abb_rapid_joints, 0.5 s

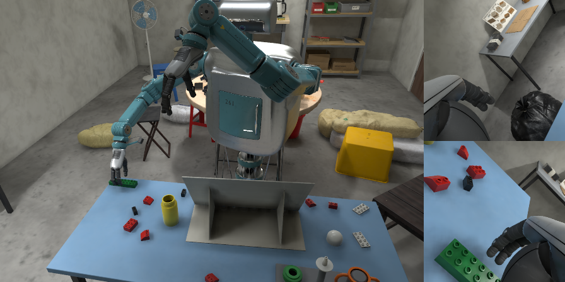R joints 17 60 -29 87 67 -38 -12, 467 -414 37, -1 0 -100, 94 34 -1, 48, tips 15 15 124, 24 78 125, 6 78 125. L joints 108 4 -51 66 50 -109 46, 569 49 549, 0 0 -100, -100 0 0, 96, tips 15 12 123, 21 -106 124, 4 -106 125. Torso joints 340. Base. Camera 1133 511 859, -72 -47 -52, -53 85 -3
T_ROB_R: MoveAbsJ [16.6,59.5,-28.9,87.0,67.2,-38.3,-12.1], vmax, fine, tool0;
T_ROB_R: g_MoveTo 47.9;
T_ROB_R: Set_thumb [15.1,15.2,124.3];
T_ROB_R: Set_index [23.6,78.1,125.4];
T_ROB_R: Set_middle [6.0,78.1,125.1];
T_ROB_L: MoveAbsJ [108.2,4.2,-50.9,65.8,50.2,-109.5,45.8], vmax, fine, tool0;
T_ROB_L: g_MoveTo 96.0;
T_ROB_L: Set_thumb [15.1,12.0,123.1];
T_ROB_L: Set_index [21.2,-105.6,124.2];
T_ROB_L: Set_middle [4.1,-106.2,125.3];
Set_torso [339.9];
Set_base [0.0,0.0,0.0];

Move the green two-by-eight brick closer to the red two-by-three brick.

T_ROB_R: MoveAbsJ [17.3,56.5,-30.1,82.3,67.7,-36.4,-15.9], vmax, fine, tool0;
T_ROB_R: Set_thumb [15.3,15.0,124.4];
T_ROB_R: Set_index [23.7,77.6,125.5];
T_ROB_R: Set_middle [6.0,78.6,125.3];
T_ROB_L: MoveAbsJ [108.2,4.2,-50.9,65.7,50.2,-109.4,45.7], vmax, fine, tool0;
